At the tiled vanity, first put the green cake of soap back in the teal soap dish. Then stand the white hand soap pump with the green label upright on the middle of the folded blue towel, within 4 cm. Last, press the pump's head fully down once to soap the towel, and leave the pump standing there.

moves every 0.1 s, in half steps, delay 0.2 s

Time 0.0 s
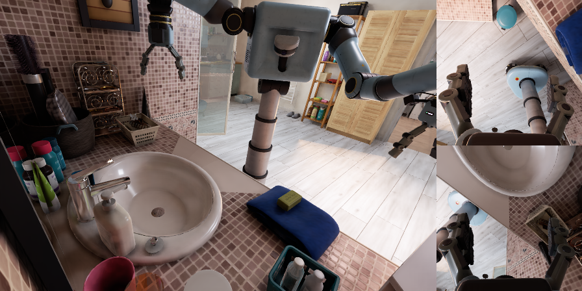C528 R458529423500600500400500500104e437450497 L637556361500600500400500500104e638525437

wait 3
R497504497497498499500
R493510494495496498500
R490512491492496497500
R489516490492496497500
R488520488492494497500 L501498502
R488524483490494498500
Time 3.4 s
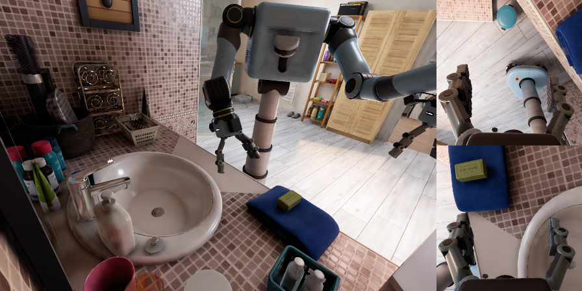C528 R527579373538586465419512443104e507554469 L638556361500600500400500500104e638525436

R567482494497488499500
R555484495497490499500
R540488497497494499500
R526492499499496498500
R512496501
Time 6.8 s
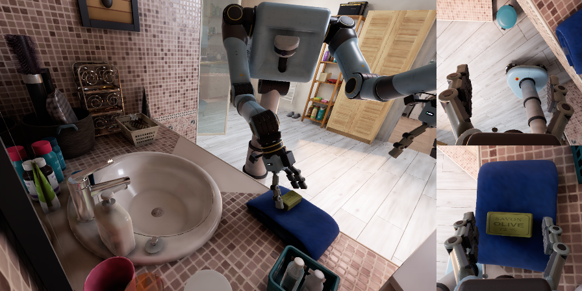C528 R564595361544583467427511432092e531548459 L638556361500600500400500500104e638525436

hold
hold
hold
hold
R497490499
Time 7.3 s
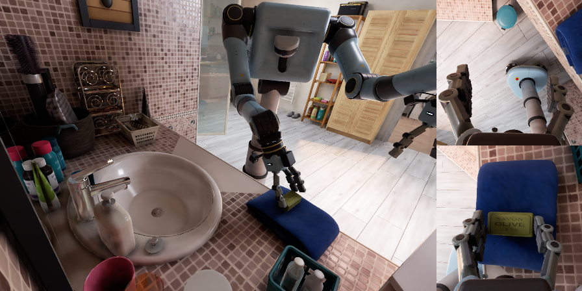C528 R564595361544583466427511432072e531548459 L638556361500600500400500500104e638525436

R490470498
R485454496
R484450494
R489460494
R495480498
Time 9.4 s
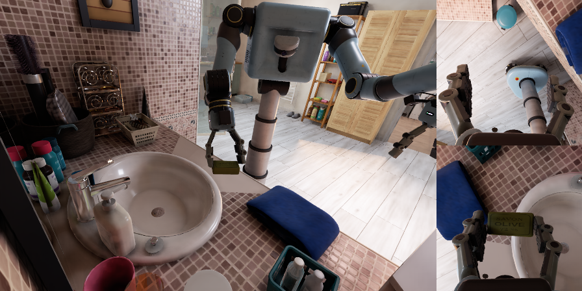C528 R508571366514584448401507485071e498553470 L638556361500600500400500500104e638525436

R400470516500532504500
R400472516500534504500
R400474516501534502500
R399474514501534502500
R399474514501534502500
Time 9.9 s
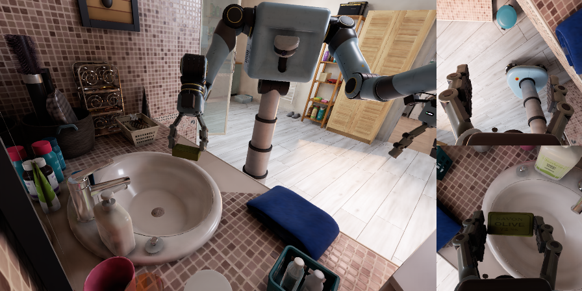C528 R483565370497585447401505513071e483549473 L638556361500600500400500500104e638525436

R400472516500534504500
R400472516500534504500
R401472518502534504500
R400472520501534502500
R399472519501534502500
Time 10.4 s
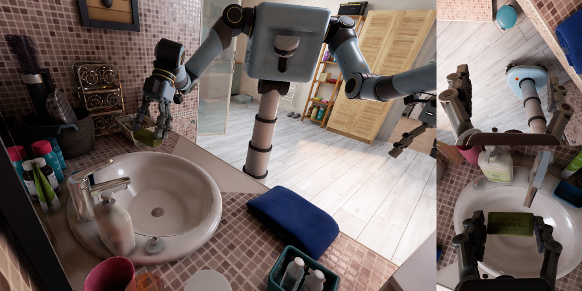C528 R455558374479585451410503544071e467541476 L638556361500600500400500500104e638525436

R399472519500532504500
R403472519500532504500
R410474518502530504500
R427478513502524504500
R449484509501518502500
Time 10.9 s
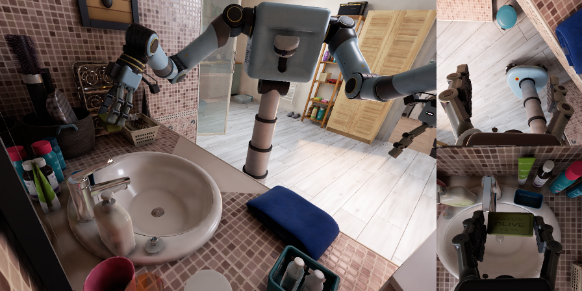C528 R428551380464585461429502570071e456530476 L638556361500600500400500500104e638525436

R476492506
R495496502
hold
hold
hold
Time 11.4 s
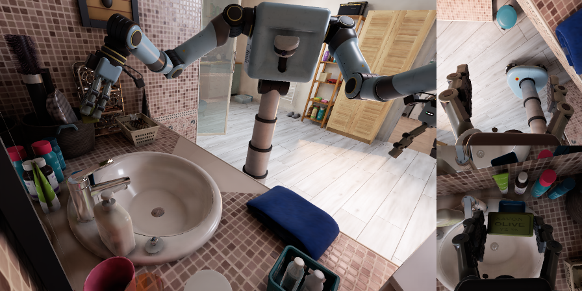C528 R416547382458584467439500579071e454526474 L638556361500600500400500500104e638525436

R501508502 L500506500
R501522502e501522502 L501522502e500520500
R501536502e500538500 L501538502e500540500
R503548501500502500500e500548500 L501550502e500550500
R500552500e501548502 L500552500e500548500
R501550502e501546502 L500550500e500546500
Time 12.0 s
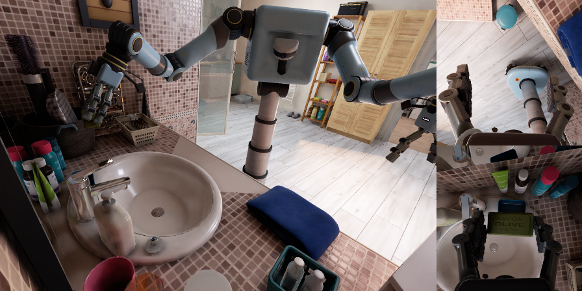C528 R416552382458585467438500579071e454530475 L638561361500600500400500500104e638530437

R501540502e498542501 L500542500e499544498
R500538500e498540501 L500540500e499544498
R500538500e498540501 L501544502e500544500
R501536502e498538501 L501546502502500499500e500542500
R501536502e496538502 L501544502e499542498
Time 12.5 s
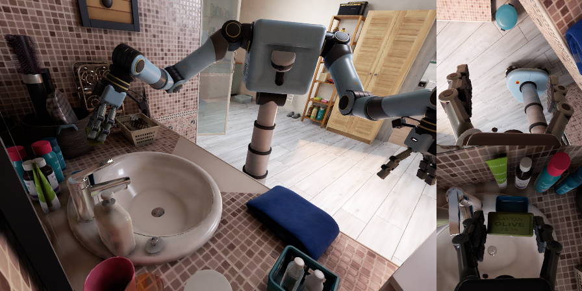C528 R416567382458584467439500579071e454545475 L637576361500600500400500500104e638545437

R501532502e496538500 L498540501e501542497
R500522500e495532498 L501528502e500538496
L501510502
hold
R501496502 L500498500501500502500
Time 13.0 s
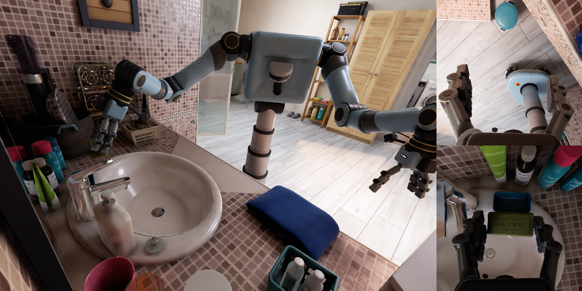C528 R416575382457584467439500579071e453553475 L637586361500600501400500500104e637554436

hold
L500502500500500500500
R497502499
R489514496497500499500
R482530488
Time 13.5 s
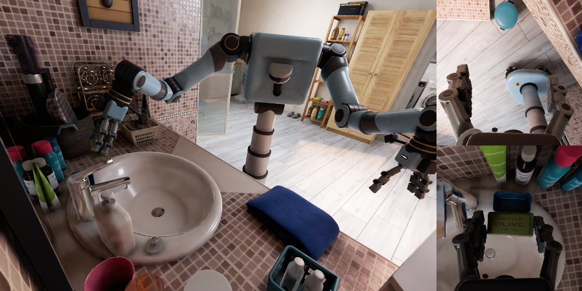C528 R416575382458584467439500579071e453553475 L637586361500600501400500500104e638554436

R470546481495498498500
R463554477492498497500
R465556480492500497500
R472550486495500498500 L501498502
R483540490496500500500
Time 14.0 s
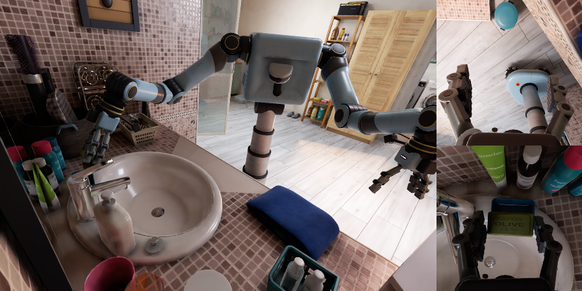C528 R410584378460584464439504579071e454554473 L637586361500600501400500500104e638554436

R489530494
R495528498
R497526497
R497522499
R498514501
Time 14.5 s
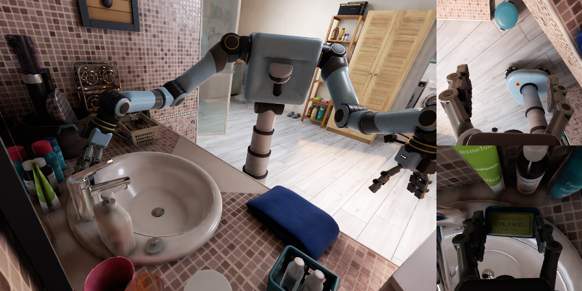C528 R405596375461584462439507579071e457555471 L637586361500600501400500500104e638554436

hold
hold
R501498502500500500514
R501500502500500500510
hold
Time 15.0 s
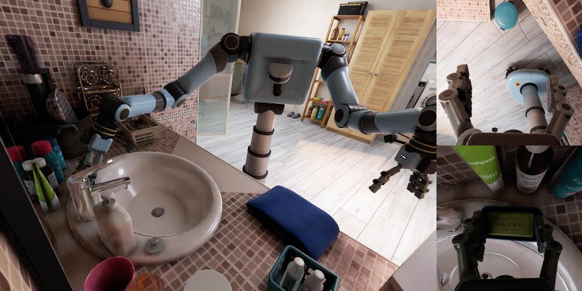C528 R404599375460583462439507579071e458556470 L637586361500600501400500500104e638554436

hold
hold
R500498500
hold
hold
R503496501
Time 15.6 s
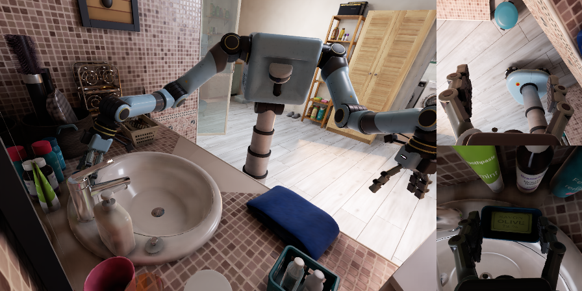C528 R404599375460583462439507579082e458556470 L637586361500600501400500500104e638554436

R504480505
R509464511
R529456526497496503500
R551460541496492506500
R571466547495490509500
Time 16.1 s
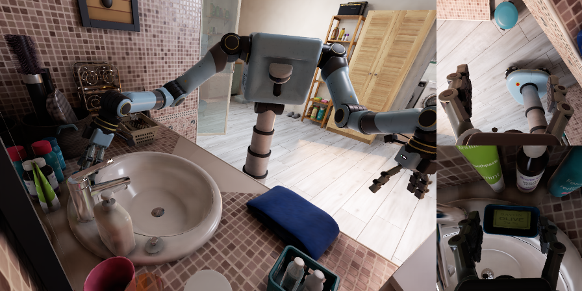C528 R408593377460583461438507578082e455556476 L637586361500600501400500500104e638554436

R585472543494488511500
R594476528492488512500
R597480507490488513500
R596484479489490514500
R592486457488490516506
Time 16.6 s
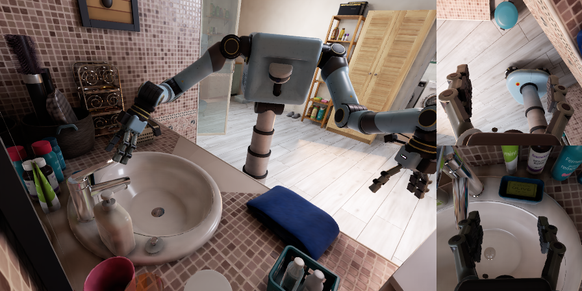C528 R428585386455575452430505572082e450557491 L637586361500600501400500500104e638554436

R584490438488492516500
R577494427487494515511
R570500421487494515500
R566504416487494515511
R559510417486494513500
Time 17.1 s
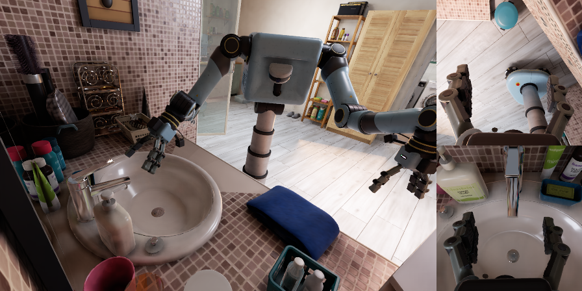C528 R450583371450563440425502566094e472575481 L637586361500600501400500500104e637554436

R553514422486496513500
R540516438490496511500
R529514457492496508500
R514508478
R506502493496498502500
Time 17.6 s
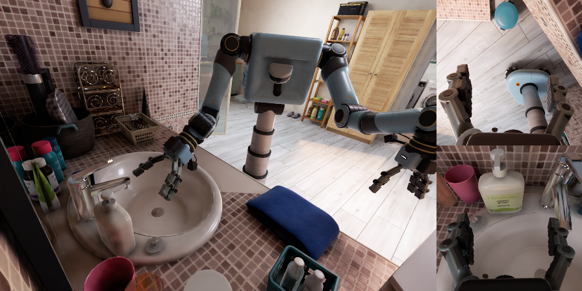C528 R464586351446551433422500563104e497579467 L638586361500600501400500500104e638554436

hold
hold
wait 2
R499500503
R497500503
hold
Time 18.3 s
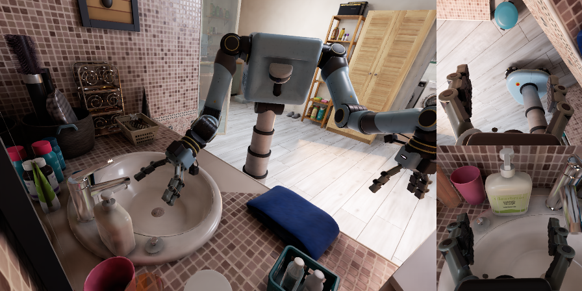C528 R465587349446548431421500562104e499579466 L637586361500600501400500500104e638554436

hold
hold
R489504485490502507500
R478510470481502515500
R471514460476500519500
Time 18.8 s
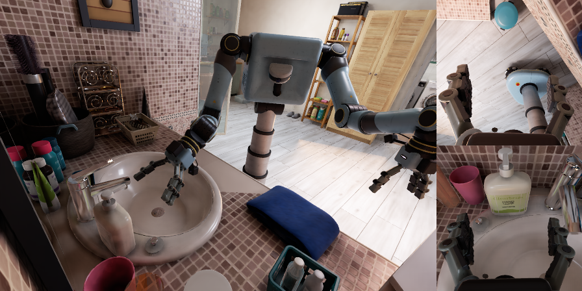C528 R464587349445547431422500562104e499579466 L637586361500600501400500500104e638554436

R469516455474500520500
R470514457479500518500
R474510461484498514500
R475508463490498507500
R474508466495500504500
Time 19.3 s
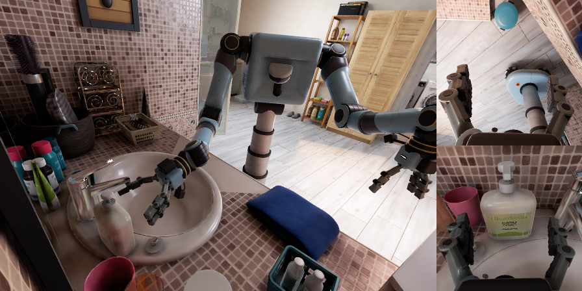C528 R455592337439521424422500563104e499575459 L637586361500600501400500500104e638554436

R479504472
R486504482
R492502492
hold
R500498500
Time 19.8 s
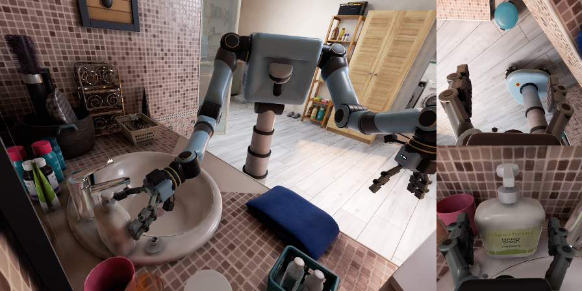C528 R450593330438518424422500563104e499569452 L637586361500600501400500500104e638554436

hold
R500498500
hold
R500498500
hold
R502498499
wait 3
R499498503498500501468
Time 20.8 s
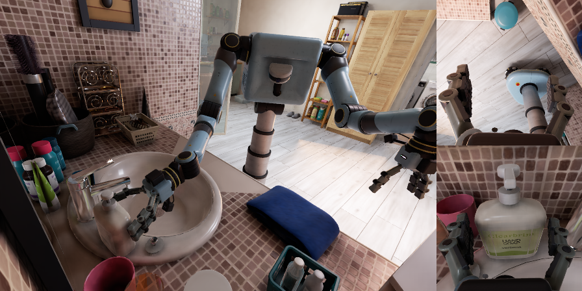C528 R451593330438519424422500563104e499568451 L637586361500600501400500500104e638554436

hold
hold
R500498500
hold
hold
R503492501
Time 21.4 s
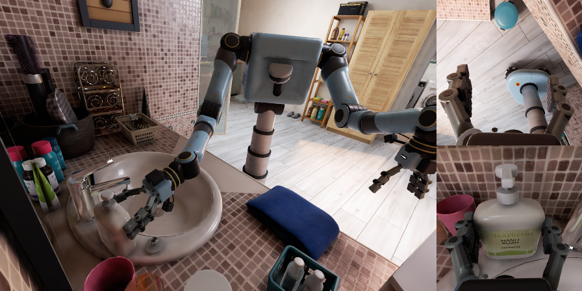C528 R450593330438518423422500563089e499568451 L637586361500600501400500500104e638554436

R503476503
R504462505500498500500
R503460507
R503470507
R502482504
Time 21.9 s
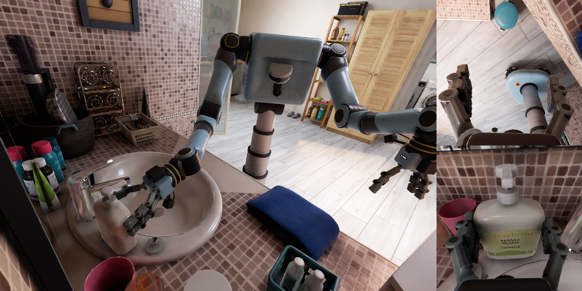C528 R451589330439519423422500562089e498570453 L637586361500600501400500500104e638554436

hold
hold
R515478504500494500500
R536458506498486501500
R557446510498476501500
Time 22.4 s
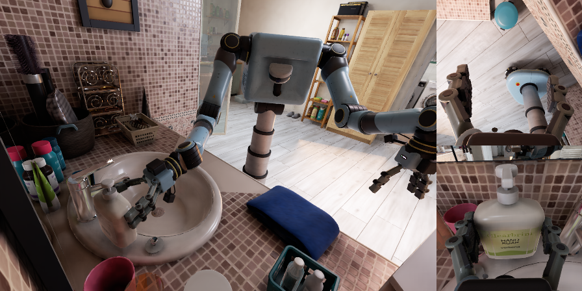C528 R451586331439519423422500562089e498571454 L637586361500600501400500500104e638554436

R576444512498468501500
R589454517498464501500
R595466521498464501500
R599480522498464501500
R601488521498462501500
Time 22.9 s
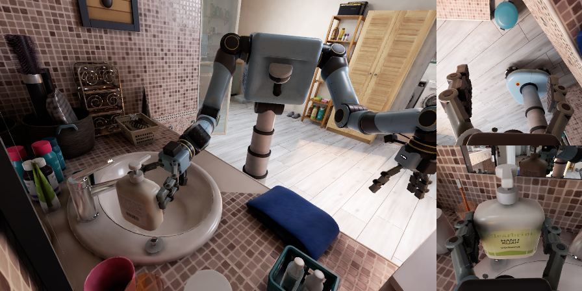C528 R468574334458519411409500542089e497577463 L637586361500600501400500500104e638554436

R604494522498462501500
R605498525498462501500
R606502527497464499500
R604502528497464499500
R604504528500462500500
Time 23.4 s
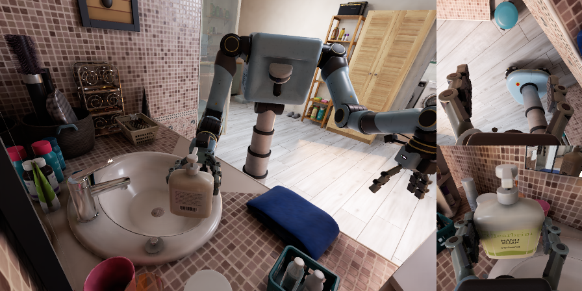C528 R496572340490519402400499510089e502583472 L637586361500600501400500500104e638554436

R604504526500462500500
R604502526497462499500
R604504526499462498500
R602506527500462500500
R600504528500462500500
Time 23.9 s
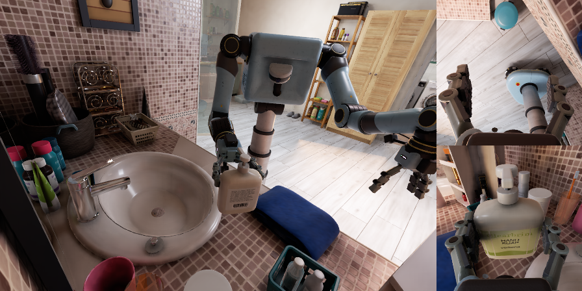C528 R527574347526518405404499473089e513587478 L637586361500600501400500500104e638554436

R597504527499462498500
R595504528499462498500
R593504527499462498500
R585508524499466498500
R555524515500478500500
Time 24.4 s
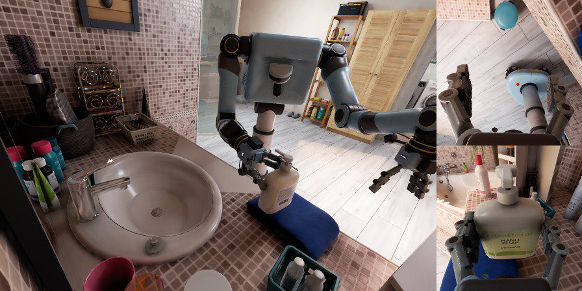C528 R551576353554518418416499445089e520587477 L637586361500600501400500500104e638554436

R526536508500490500500
R509532505
R502522504
hold
hold
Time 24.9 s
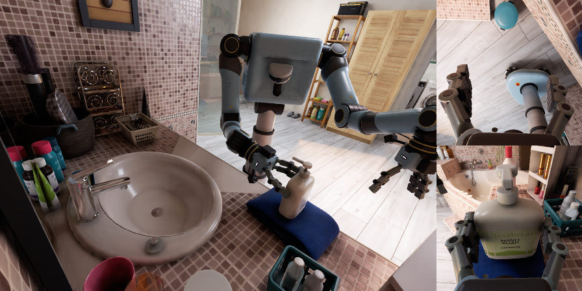C528 R563582356567518428427499432089e524586476 L637586361500600501400500500104e638554436

R500504500
hold
R500502500501498502514
hold
R501500502
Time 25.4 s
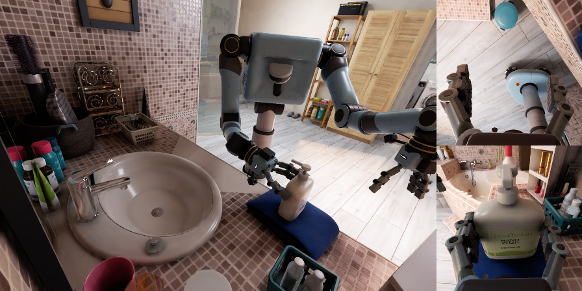C528 R563584356567518428427500432089e524586476 L637586361500600501400500500104e638554436

R501498502500500500500
hold
hold
R496478506504500505500
R490456511511498510490
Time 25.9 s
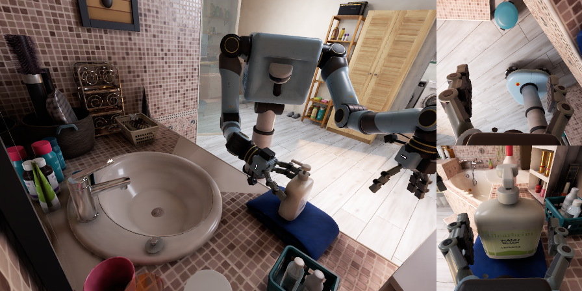C528 R563584356568518428427500431103e524586476 L638586361500600501400500500104e638554436

R488434512516496517500
R490422511521496522468
R494416507524498524500
R500418500526496524460
R507430486526496524460
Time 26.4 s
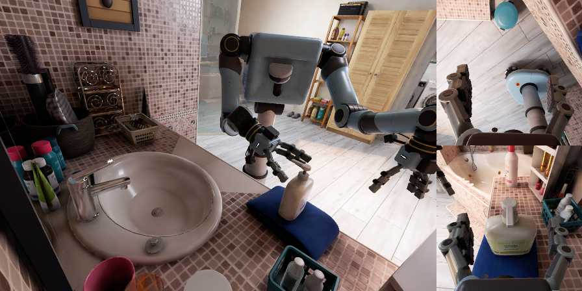C528 R561567359564540435429499430103e525582467 L637586361500600501400500500104e638554436

R514446476524496524460
R517462475521496522460
R516476477514498516460
R510488487508498508460
R503496497503500501461
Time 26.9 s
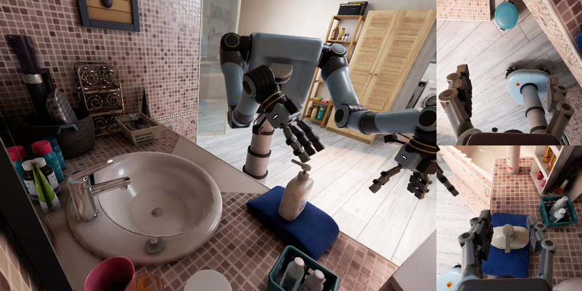C528 R564554353556563447431500427039e531566447 L638586361500600501400500500104e638554436

R498498501
hold
R501502502
R500516500
R500528500498500501500
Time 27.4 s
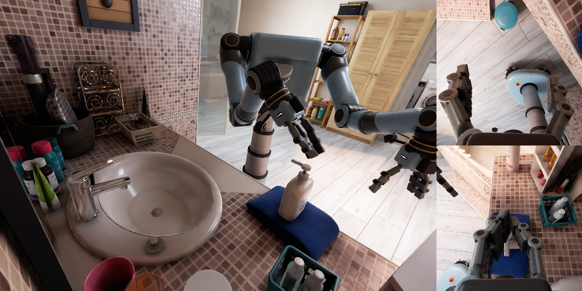C528 R564554353556564447431500427000e532565446 L637586361500600501400500500104e638554436

R500532500
R501530502
R501528502
R500530500
R500534500
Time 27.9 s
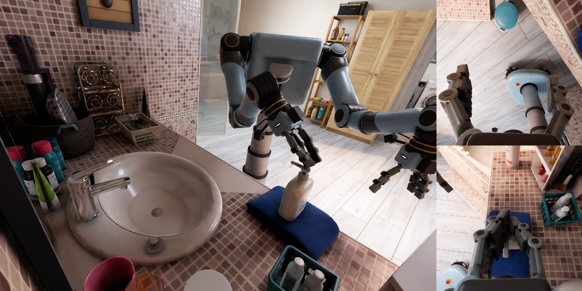C528 R565561353556564447431499427000e532568450 L637586361500600501400500500104e638554436

R502536499
R502536499
R502536499
R502532499
hold
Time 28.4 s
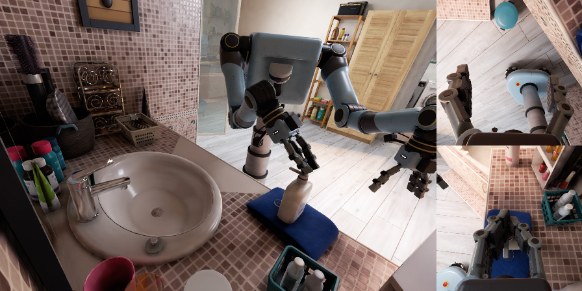C528 R565565353556563446431499427000e531570452 L637586362500600501400500500104e638554436

hold
hold
hold
hold
hold
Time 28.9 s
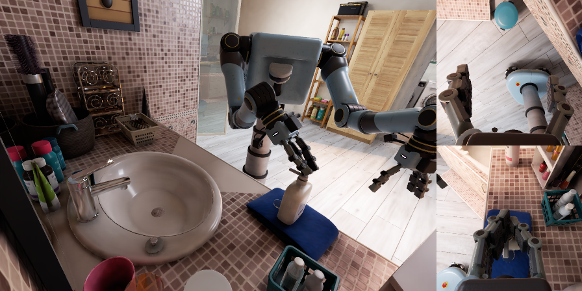C528 R565566353556563446431499427000e531570452 L638586362500600501400500500104e638554436

hold
R500504500
R500482500
R500462500
R497450503501498502531
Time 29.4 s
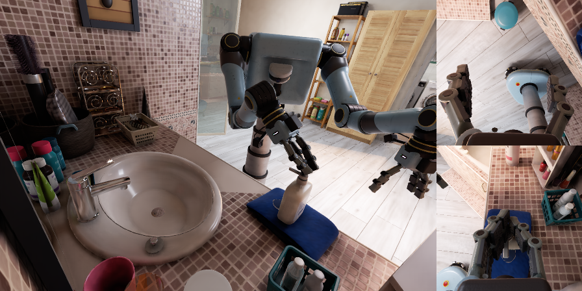C528 R565565353556563447431499427000e531570452 L638586361500600501400500500104e638554436

R494438505
R491428509499500498540
R490422511498500496540
R488420512497500497540
R490432511497500499540
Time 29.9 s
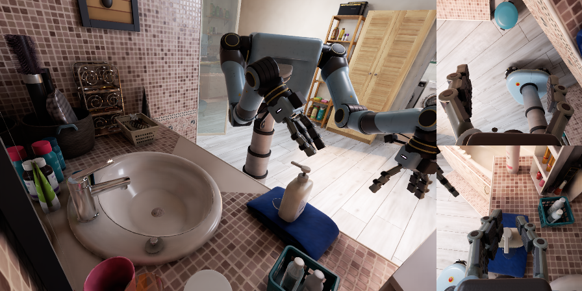C528 R563549354556563447431500427028e531565446 L637586361500600501400500500104e638554436

R493452510499500498540
R496476506500500500540
R498492501500500500500
hold
hold
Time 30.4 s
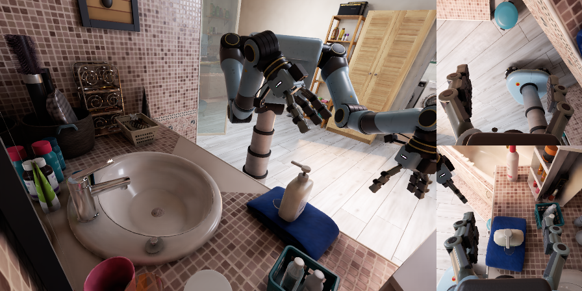C528 R561536356557562446431499427099e529559441 L637586361500600501400500500104e638554436

R499500503
hold
hold
hold
hold
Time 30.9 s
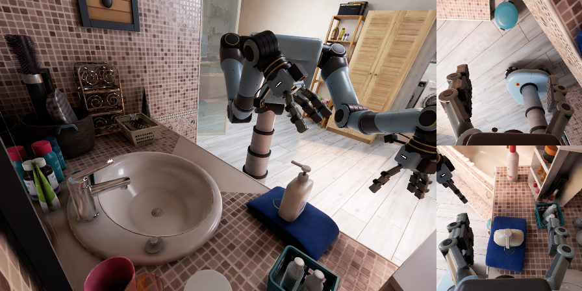C528 R561536356557562446431500427104e529559441 L637586361500600501400500500104e638554436

hold
hold
hold
hold
hold
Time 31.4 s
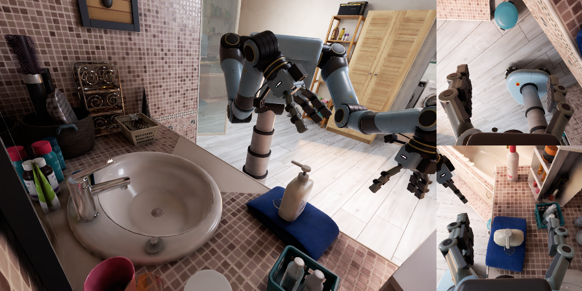C528 R561536356557562446431500427104e529559441 L637586361500600501400500500104e638554436

hold
hold
hold
hold
hold
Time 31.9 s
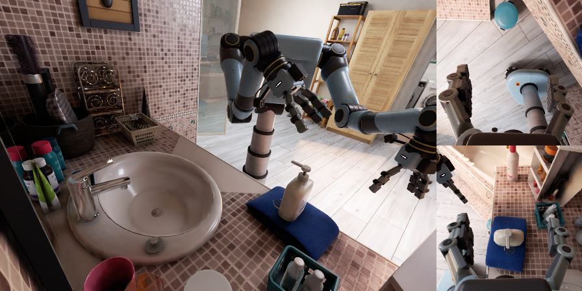C528 R561536356557562446431500427104e529559441 L637586361500600501400500500104e638554436

done
